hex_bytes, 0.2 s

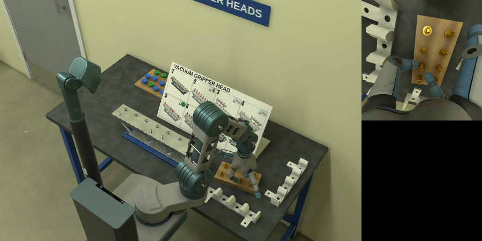R 221 1526 1141, 0 100 0, 88 0 47, 28, tips 0 -25 157, 123 0 139, 0 22 156, -123 0 139. Base. Camera 1579, -2 71 70, 100 3 0

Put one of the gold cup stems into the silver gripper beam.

80580688E800800800D718008037FF7FF8007FA8007FF7FD8018007FA800800800
